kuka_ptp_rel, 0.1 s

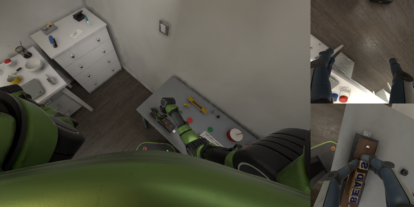R joints -27 2 74 28 -91 35, 397 5 66, 23 16 -96, 94 -30 18, 8, tips 0 -15 145, 12 5 145, -12 16 146. L joints 65 31 65 -38 -110 -74, 251 742 262, 0 0 -100, -100 0 0, 126, tips 0 75 145, 12 -74 147, -12 -74 147. Torso joints 828. Base. Camera 91 8 1029, 39 3 -92, 8 -100 0

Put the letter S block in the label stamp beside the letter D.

R: PTP_REL {A1 0.18, A2 -0.51, A3 0.46, A4 0.42, A5 0.81, A6 -0.59}
R: GRIP(0.0)
